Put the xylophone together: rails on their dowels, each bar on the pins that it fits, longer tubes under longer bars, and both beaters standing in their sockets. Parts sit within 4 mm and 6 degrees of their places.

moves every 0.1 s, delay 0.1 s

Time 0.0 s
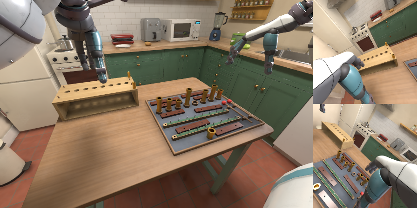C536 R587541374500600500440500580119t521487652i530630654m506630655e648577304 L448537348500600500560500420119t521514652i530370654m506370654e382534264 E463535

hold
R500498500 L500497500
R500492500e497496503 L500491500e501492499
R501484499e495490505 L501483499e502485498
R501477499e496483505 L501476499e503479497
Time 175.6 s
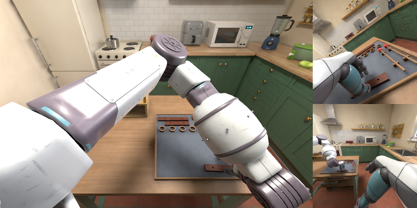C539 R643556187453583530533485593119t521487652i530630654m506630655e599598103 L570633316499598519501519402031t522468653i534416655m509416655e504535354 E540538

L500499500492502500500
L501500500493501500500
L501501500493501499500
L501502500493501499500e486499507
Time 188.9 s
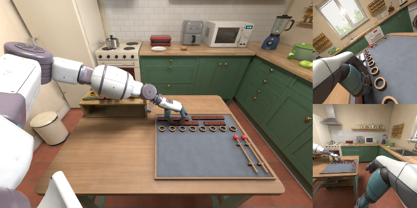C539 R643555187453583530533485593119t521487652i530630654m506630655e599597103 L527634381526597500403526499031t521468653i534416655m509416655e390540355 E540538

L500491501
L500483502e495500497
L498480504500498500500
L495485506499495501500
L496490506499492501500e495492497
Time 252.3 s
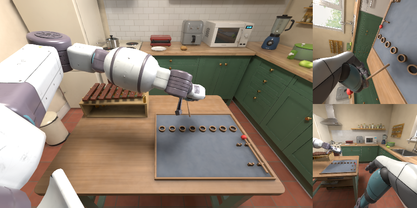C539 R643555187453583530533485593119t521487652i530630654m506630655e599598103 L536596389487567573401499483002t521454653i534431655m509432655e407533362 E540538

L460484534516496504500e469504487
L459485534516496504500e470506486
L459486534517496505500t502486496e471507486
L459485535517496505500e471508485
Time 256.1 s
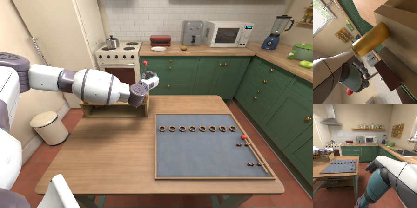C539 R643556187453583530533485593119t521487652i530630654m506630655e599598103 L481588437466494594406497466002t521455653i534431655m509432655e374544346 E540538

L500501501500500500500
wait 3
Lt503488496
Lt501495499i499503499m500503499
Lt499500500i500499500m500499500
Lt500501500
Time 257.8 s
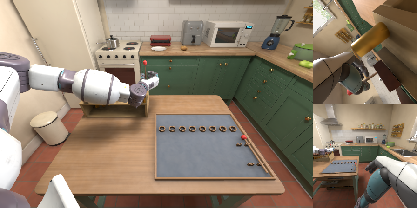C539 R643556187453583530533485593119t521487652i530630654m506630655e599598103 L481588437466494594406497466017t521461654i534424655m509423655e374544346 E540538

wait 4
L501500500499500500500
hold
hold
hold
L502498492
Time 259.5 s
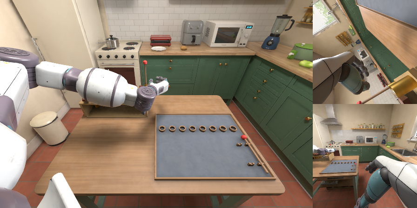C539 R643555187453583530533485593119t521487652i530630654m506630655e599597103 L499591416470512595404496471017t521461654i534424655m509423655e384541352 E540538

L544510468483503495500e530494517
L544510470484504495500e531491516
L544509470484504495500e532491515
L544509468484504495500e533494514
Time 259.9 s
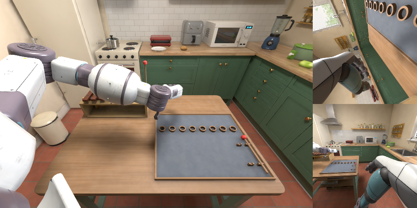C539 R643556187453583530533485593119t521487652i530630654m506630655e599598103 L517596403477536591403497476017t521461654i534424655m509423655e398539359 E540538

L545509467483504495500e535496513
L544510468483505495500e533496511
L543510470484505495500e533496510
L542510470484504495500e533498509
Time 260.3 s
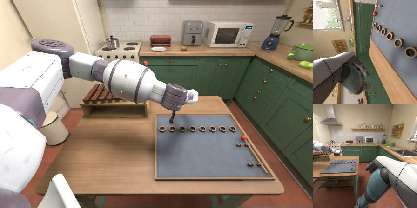C539 R643557187453583530533485593119t521487652i530630654m506630655e599598103 L534601391483554582402498482017t521461654i534424655m509423655e409539363 E540538

L542509469484504495500e532500508
L543508469483505495500e530498507
L542510470483505495500e530501506
L543509471484504495500e530503506
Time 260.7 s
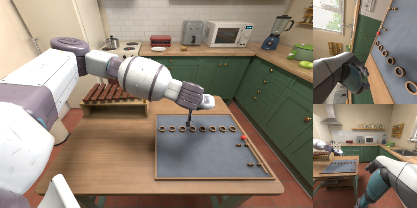C539 R643556187453583530533485593119t521487652i530630654m506630655e599598103 L554606376493574566401501488017t521461654i534424655m509423655e425537367 E540538

L544509472484504495500e531505505
L543512472484504495500e530506504
L543511473484504494500e531508502
L542512473484504495500e528511502
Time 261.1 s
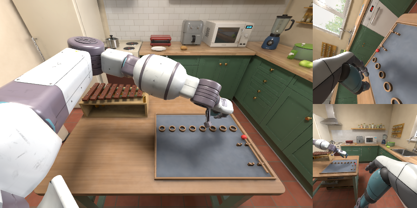C539 R643555187453583530533485593119t521487652i530630654m506630655e599597103 L572610363501588548400506493017t521461654i534424655m509423655e439539369 E540538

L542513474484505495500e528513501
L543513474484505494500e529513500
L543514474484504494500e530515499
L542516473484504494500e530517498
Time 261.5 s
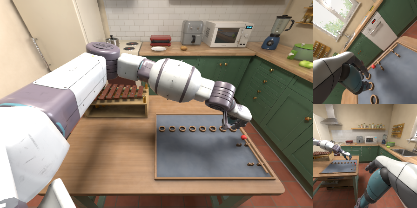C539 R643556187453583530533485593119t521487652i530630654m506630655e599598103 L588615353509595530401510497017t521461654i534424655m509423655e449543369 E540538

L541518473484504495500
L538520474485504495500
L534520478487503495500
L522519485492502496500
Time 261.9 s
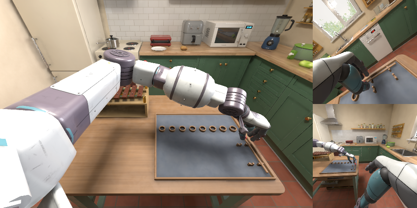C539 R643555187453583530533485593119t521487652i530630654m506630655e599597103 L605622340516598507401516499017t521461654i534424655m509423655e462549368 E540538

L511516492e510511497
L503510497e505505498
L501505499
L500502500
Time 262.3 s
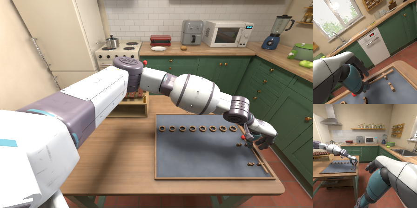C539 R643556187453583530533485593119t521487652i530630654m506630655e599598103 L612628335519598500402519499017t521461654i534424655m509423655e468555366 E540538

hold
hold
hold
hold
L499508499
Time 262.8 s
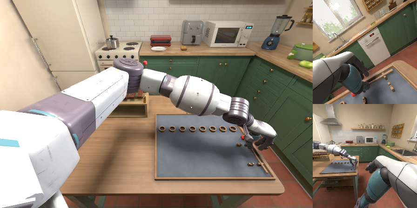C539 R643556187453583530533485593119t521487652i530630654m506630655e599598103 L612629335519598500402519499017t521461654i534424655m509423655e468556366 E540538

L498517499
L499521499500501501500
L500516500
L500508500
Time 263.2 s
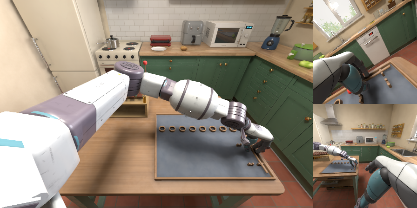C539 R643556187453583530533485593119t521487652i530630654m506630655e599598103 L612635335519598500402519500017t521461654i534424655m509423655e468560366 E540538

L500503500
hold
L500501500
Lt501496500i500503500m500503500
Lt500493500i500506500m500506500
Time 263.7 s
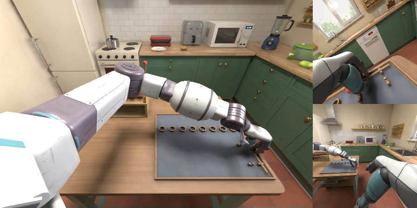C539 R643556187453583530533485593119t521487652i530630654m506630655e599598103 L611636335519598500402519500016t521460654i534424655m509423655e468560366 E540538

Li500506500m500506500
Lt500494499i500507499m500507499
Lt500495499i499501499m500502499
Lt501496499i499503499m500503499
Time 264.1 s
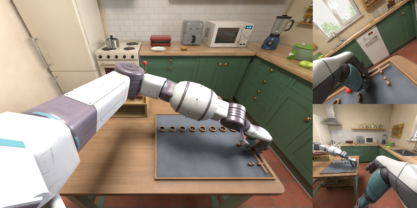C539 R643556187453583530533485593119t521487652i530630654m506630655e599598103 L612636335519598500402519500004t521454654i534429655m509429655e468560366 E540538

Lt501491497i499505498m499505497
Lt502487495i499508497m499508496
Lt501486495i498509497
L500499500
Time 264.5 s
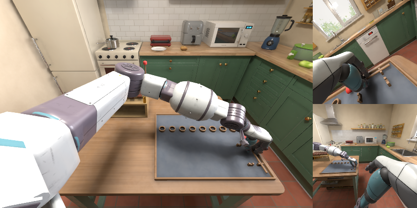C539 R643556187453583530533485593119t521487652i530630654m506630655e599598103 L611636335519598500402519500002t521453653i534430654m509430655e468560366 E540538

L500497500i498508498
L500489500
L498482501
L492476504501500499500e490484504
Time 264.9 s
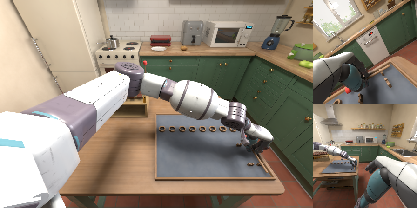C539 R643556187453583530533485593119t521487652i530630654m506630655e599598103 L611632335519598500402519500002t521453653i533430655m509430654e468558366 E540538

L483475507503500499500
L470474513508502498500
L459475518513503498500
L451476521516503497500e447484505
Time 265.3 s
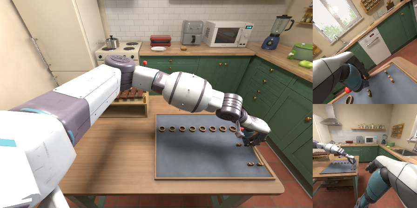C539 R643556187453583530533485593119t521487652i530630654m506630655e599598103 L600622340522597510402521504002t521453653i533430655m509430654e455552368 E540538

L449478520517504497500
L449479520517504497500
L450481519517504497500
L450481520517504497500e442490493
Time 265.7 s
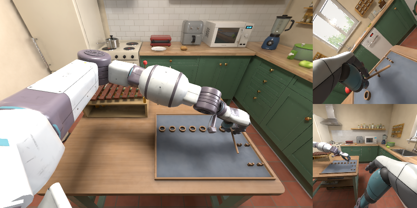C539 R643556187453583530533484593119t521487652i530630654m506630655e599598103 L580613349528591532404524515002t521453653i533430655m509430654e431548368 E540538

L450481521517503497500e442489490
L451480521517503497500
L451482520517504498500
L452481521517504497500
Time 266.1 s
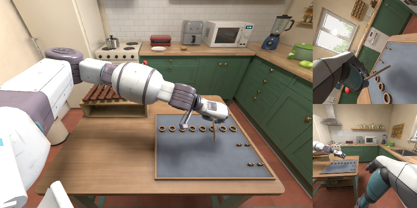C539 R643556187453583530533484593119t521487652i530630654m506630655e599598103 L562605357533580549406524524002t521453653i533430655m509430654e413545365 E540538

L452481521517503497500
L451482521517503497500
L451482520517503497500
L451483520517504497500
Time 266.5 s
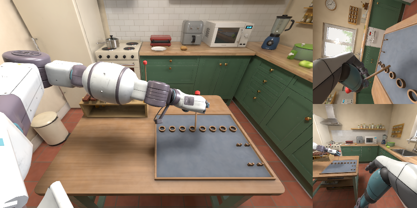C539 R643556187453583530533484593119t521487652i530630654m506630655e599598103 L540596368541562567409521536002t521453653i533430655m509430654e382545351 E540538

L451484521517504497500
L451484523517503496500
L452484525517503496500
L451483525517503497500
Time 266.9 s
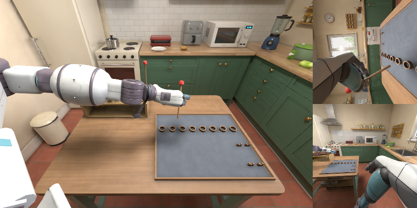C539 R643556187453583530533484593119t521487652i530630654m506630655e599598103 L522589376546545576412516544002t521453653i533430655m509430654e366545339 E540538

Re500500500 L452482524517503497500e461502456
L460485519514503497500e469508461
L468488515511503497500
L473493513509502498500
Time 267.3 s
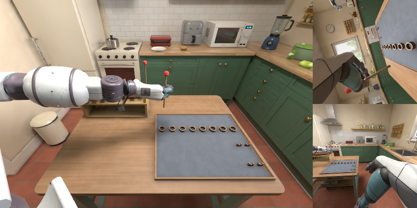C539 R643556187453583530533485593119t521487652i530630654m506630655e599598103 L505581385551526582414510551002t521453653i533430655m509430654e350545322 E540538

L477492511508501498500
L471491513510501498500
L465490516512502498500e485535466
L462491517512503498500
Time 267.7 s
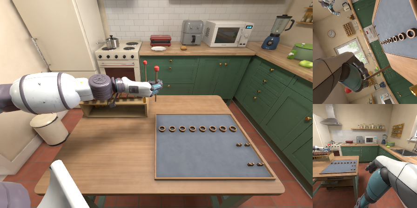C539 R643556187453583530533485593119t521487652i530630654m506630655e599598103 L493577390554514583416505554002t521453653i533430655m509430654e343555310 E540538

L462494517511503497500
L467499516508502498500
L481504510e497514487
L493506504502500500500e499502496
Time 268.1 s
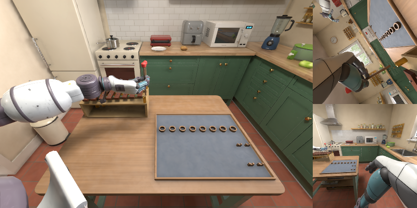C539 R643555187453583530533485593119t521487652i530630654m506630655e599598103 L479575397557501582418500557002t521453653i533430655m509430654e339570296 E540538

L499506501e500501499
L499504501
hold
L500500501e499496501
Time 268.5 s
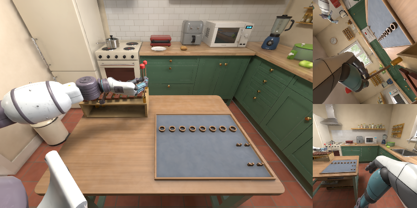C539 R643556187453583530533485593119t521487652i530630654m506630655e599598103 L478577397557500582418499557002t521453653i533430655m509430654e339570296 E540538

L500500501e499493502
Le499493502
Lt501487496m500506498
hold
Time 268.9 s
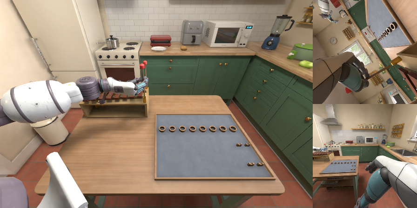C539 R643556187453583530533485593119t521487652i530630654m506630655e599598103 L478577397557500582418499557002t521453653i533430655m509430655e339568297 E540538

hold
L500501500499500500500
L500502500498500499500
L500502500498500499500
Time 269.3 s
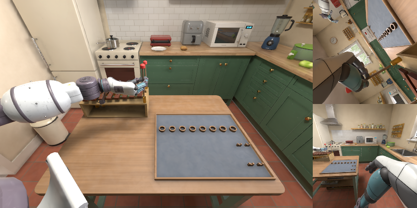C539 R643556187453583530533485593119t521487652i530630654m506630655e599598103 L478578397557501582418500557002t521453653i533431655m509430655e339568297 E540538

L500501500498500500500
L500502500497500500500
L500503499
L500506500
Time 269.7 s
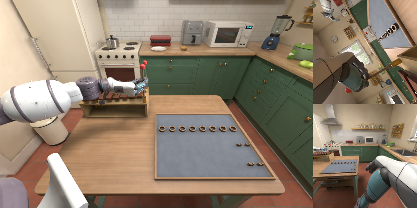C539 R643556187453583530533485593119t521487652i530630654m506630655e599598103 L478578397557503582418503557002t521453653i533431655m509430655e339567297 E540538

L500509500499500500500
L500517500
L500521499e501506499
L500519500e500502500
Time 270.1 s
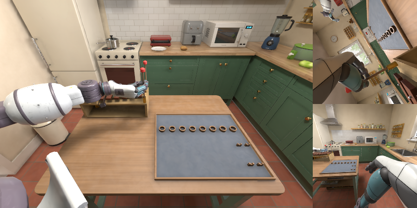C539 R643556187453583530533485593119t521487652i530630654m506630655e599598103 L478585397557504582418503557002t521453653i533431655m509430655e339570297 E540538

L499514500e501500501
L499507501e500501500
hold
hold
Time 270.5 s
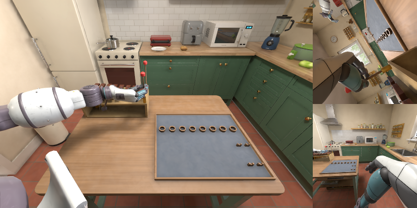C539 R643556187453583530533485593119t521487652i530630654m506630655e599598103 L478588397557504582418503557002t520453653i533431655m509430655e339570297 E540538

hold
Lt502490497i499505498m499505498
L500502500t501497499i500502499m500502499
Lt500501500i500499500m500499500
hold
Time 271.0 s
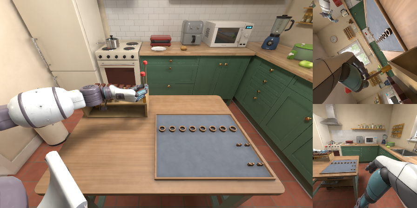C539 R643556187453583530533485593119t521487652i530630654m506630655e599598103 L478588397557504582418503557004t520455653i534430655m509429655e339570297 E540538

Li500499500m500499500
Lt500501500i500499500m500499500
Lt500503500i500497500m500497500
Lt501506500i500494500m500495500
Li500495500
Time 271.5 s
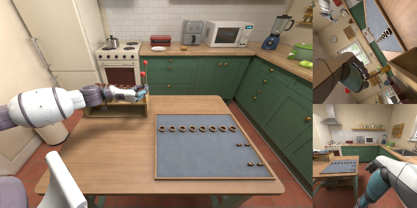C539 R643556187453583530533485593119t521487652i530630654m506630655e599598103 L478588397557504582418503557009t519457653i533427655m509426655e339570297 E540538

Lt501502500i500498500m500498499
Lt501500500
Lt501500500
hold
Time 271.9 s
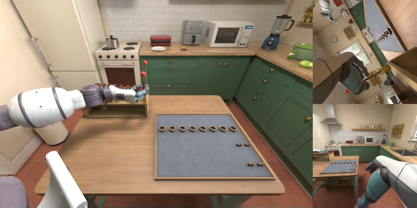C539 R643556187453583530533485593119t521487652i530630654m506630655e599598103 L478588397557504582418503557016t521460653i533424655m509423654e339570297 E540538

hold
hold
L503499499
L506498498e500495504
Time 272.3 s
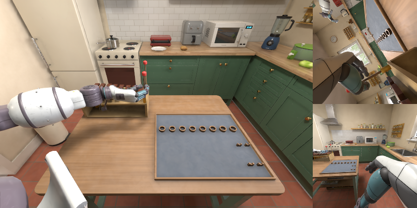C539 R643556187453583530533485593119t521487652i530630654m506630655e599598103 L479588397557504582418503557016t521460653i533424655m509423654e339570297 E540538

L505498498e501495504
Le501498502
hold
hold
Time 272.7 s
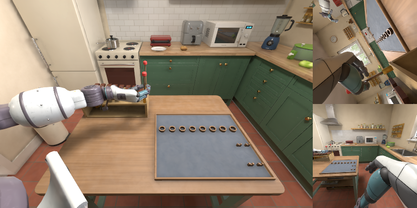C539 R643556187453583530533485593119t521487652i530630654m506630655e599598103 L480588397557504582418503557016t521460653i533424655m509423654e339569298 E540538

Lt500497500i500504500m500503500
Lt500496500i500506500m500505500
Lt500496500i500506499
Lt500496500i500506499m500505500
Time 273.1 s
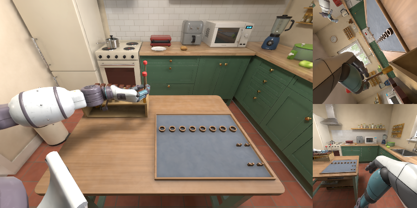C539 R643556187453583530533485593119t521487652i530630654m506630655e599598103 L480588397557504582418503557008t521457653i533429655m509428654e339569298 E540538

Lt500501500i500505500m500505500
Li500504500m500505500
Lt501495498i500500499m499500499
L500499500t501488497i499501499m499501499
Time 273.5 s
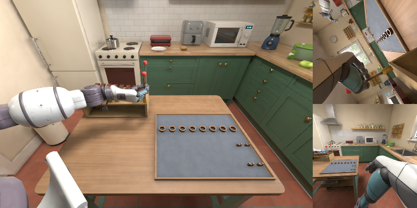C539 R643556187453583530533485593119t521487652i530630654m506630655e599598103 L480588397557504582418503557005t521459653i534433655m509432655e340569298 E540538

L500496500t502483495i499503498m499503497
L500492500t501486496i499505498m500506497
L499489500i499506498
L499487501
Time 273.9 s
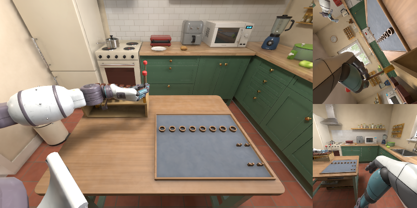C539 R643556187453583530533485593119t521487652i530630654m506630655e599598103 L480586397557504582418503557003t521454652i534432654m509430654e339568298 E540538

L499487501
L499486501
L499488500
L499490500
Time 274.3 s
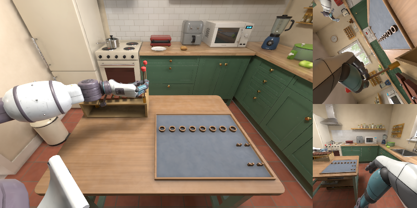C539 R643556187453583530533485593119t521487652i530630654m506630655e599598103 L479580397557504582418503557003t521454653i534432654m509430654e338564298 E540538

L499493501
L499494501
hold
L500499500
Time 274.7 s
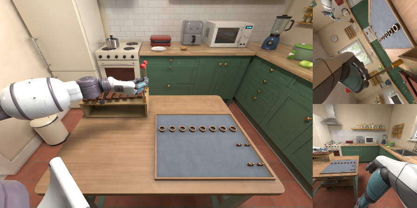C539 R643556187453583530533485593119t521487652i530630654m506630655e599598103 L479578397557504582418503557003t521454653i534432654m509430654e338562298 E540538

hold
L500499501
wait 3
L499501499500500499500
L499502499499500498500
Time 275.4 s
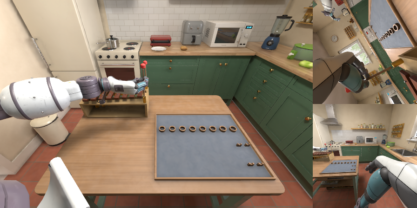C539 R643556187453583530533485593119t521487652i530630654m506630655e599598103 L479577397557504582418503557003t521454653i534432654m509430654e338563298 E540538

L499503500499500497500
L499504500i498507497
L499506499500500499500
L500510499
